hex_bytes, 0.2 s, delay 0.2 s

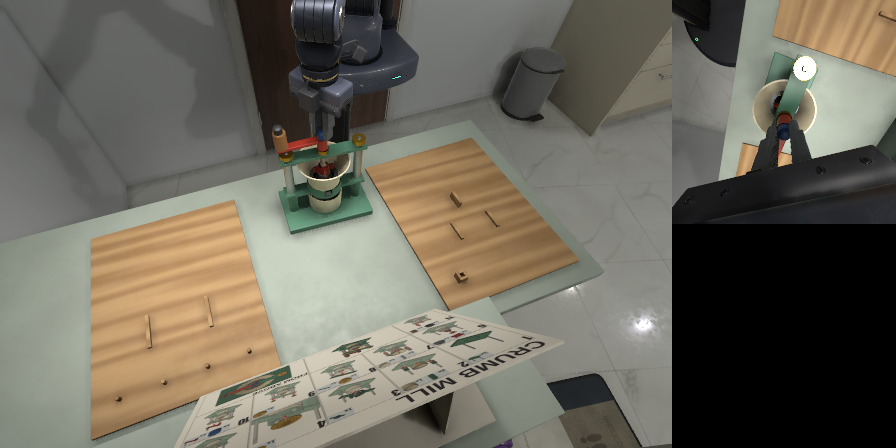R -26 500 581, 0 100 0, 81 0 -58, 17. Base. Camera 1582, 0 82 58, 100 0 0

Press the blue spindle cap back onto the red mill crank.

8037FF80E800800800B83800800800
